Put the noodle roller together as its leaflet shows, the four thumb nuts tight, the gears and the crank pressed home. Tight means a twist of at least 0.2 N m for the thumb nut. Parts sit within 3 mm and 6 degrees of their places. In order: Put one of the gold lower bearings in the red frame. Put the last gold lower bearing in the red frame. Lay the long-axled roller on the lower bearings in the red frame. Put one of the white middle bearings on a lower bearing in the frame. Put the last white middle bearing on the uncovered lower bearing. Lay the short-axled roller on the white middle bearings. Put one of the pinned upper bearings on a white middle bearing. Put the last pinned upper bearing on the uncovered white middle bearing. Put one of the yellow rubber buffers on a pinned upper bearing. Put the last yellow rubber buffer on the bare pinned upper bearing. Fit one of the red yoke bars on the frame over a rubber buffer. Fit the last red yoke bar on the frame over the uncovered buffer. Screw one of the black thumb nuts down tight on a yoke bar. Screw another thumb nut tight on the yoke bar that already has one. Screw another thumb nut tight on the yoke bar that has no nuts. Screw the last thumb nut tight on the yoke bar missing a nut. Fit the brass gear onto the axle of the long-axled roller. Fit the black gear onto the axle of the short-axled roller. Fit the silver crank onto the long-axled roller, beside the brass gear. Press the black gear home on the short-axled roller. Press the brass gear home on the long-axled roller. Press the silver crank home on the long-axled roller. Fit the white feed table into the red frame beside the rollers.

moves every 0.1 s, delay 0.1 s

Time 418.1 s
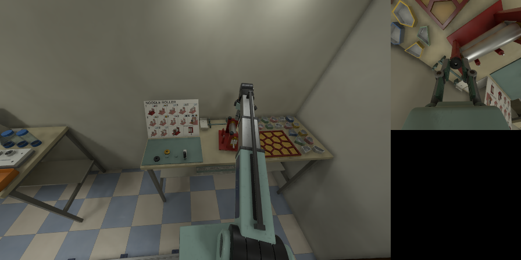C544 R580656443501600501426501432026e576602419

R500500498500572500500
R500500498500572500500
R500500498500573500500
R500500498499573500500
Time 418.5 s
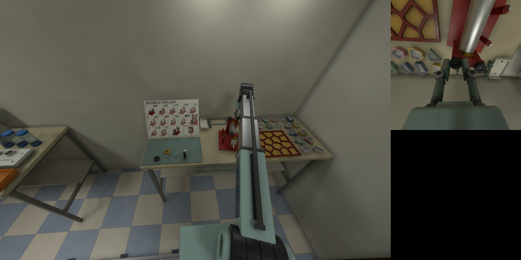C544 R580656443501600501400501494026e575602419

R499500498499573500500
R499500498500572501500
R499500498500572501500
R499501498500572501500
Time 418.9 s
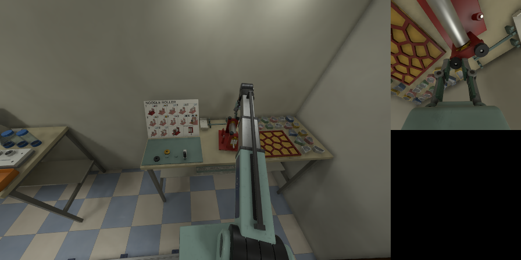C544 R581656444501600499431501573026e575602419

R499501498500573501500
R498501499500573501500
R498501499500573501500
R498501499500572500500
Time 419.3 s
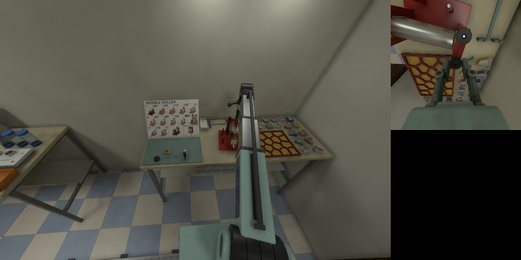C544 R581656444500600499492501600026e576602419

R498501500500572500500
R498501500500572500500
R498501500500573500500
R499501500501571500500
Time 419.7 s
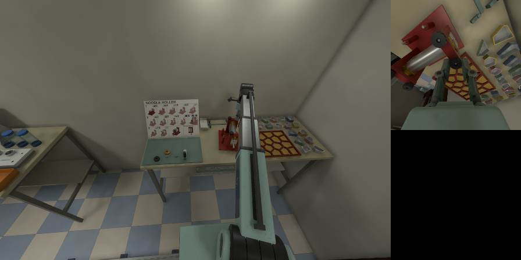C544 R581656443499600499571501570026e576603419

R499501501501562500500
R499501501501549500500
R499501501500532500500
hold
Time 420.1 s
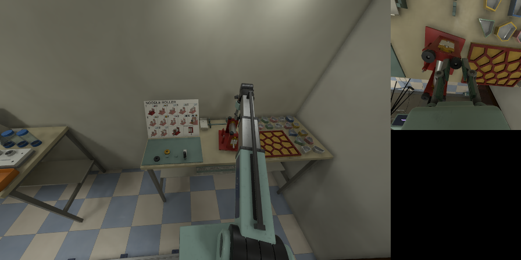C544 R581656443499600500599501513026e576603419

hold
hold
hold
hold
